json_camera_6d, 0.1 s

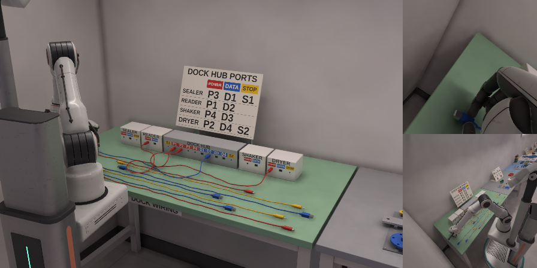R -574 68 2192, 1 94 35, 51 -30 80, 0, tips 24 51 154, 26 82 157, 9 63 90, -14 59 81, -31 59 73. Base. Camera 831, -1 -94 -35
{"arm": {"position": [-0.574, 0.068, 2.192], "rotation": [-0.858, -0.175, 0.483, 0.513, -0.301, 0.804], "gripper": 0.000, "thumb": [0.024, 0.051, 0.154], "index": [0.026, 0.082, 0.157], "middle": [0.009, 0.063, 0.090], "ring": [-0.014, 0.059, 0.081], "little": [-0.031, 0.059, 0.073]}, "base": [0.000, 0.000, 0.000]}

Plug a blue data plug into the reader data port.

{"arm": {"position": [-0.568, 0.046, 2.181], "rotation": [-0.808, -0.213, 0.549, 0.589, -0.285, 0.757], "gripper": 0.000, "thumb": [0.027, 0.073, 0.142], "index": [0.030, 0.060, 0.143], "middle": [0.009, 0.064, 0.089], "ring": [-0.014, 0.061, 0.079], "little": [-0.030, 0.059, 0.072]}, "base": [0.000, 0.000, 0.000]}
